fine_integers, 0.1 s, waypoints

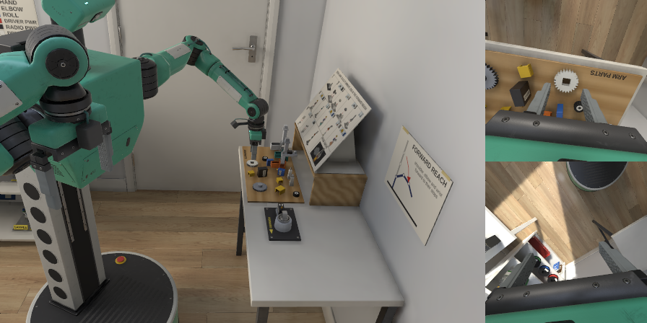R 399 -359 525, 1 -1 -100, 0 100 -1, 110. L 366 596 67, 0 0 -100, -42 91 0, 53. Base. Camera 822 -742 903, -30 79 -53, 92 39 6
39889,-35895,52464,-16,31303,-101,11000,36629,59558,6694,-6776,30672,65,5285,0,0,0

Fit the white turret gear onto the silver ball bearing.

39894,-35890,52460,6,31425,-11,11000,36614,59631,4396,-7033,30554,125,6285,36,-73,-6
